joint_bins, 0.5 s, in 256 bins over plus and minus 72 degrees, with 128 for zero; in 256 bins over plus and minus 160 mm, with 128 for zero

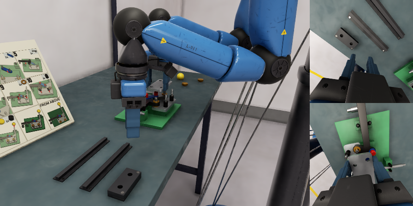R joints -40 6 104 0 -109 -52, 376 31 112, 1 0 -100, 100 4 1, 58. L joints 35 -15 125 0 -110 -1, 287 361 115, 0 0 -100, 57 -82 0, 32. Torso joints 819. Base. Camera 36 794 379, 38 -85 -37, -91 -42 3

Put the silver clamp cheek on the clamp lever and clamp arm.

122 126 130 128 127 134 129 128 128 128 128 128 128 87 128 128 128 128
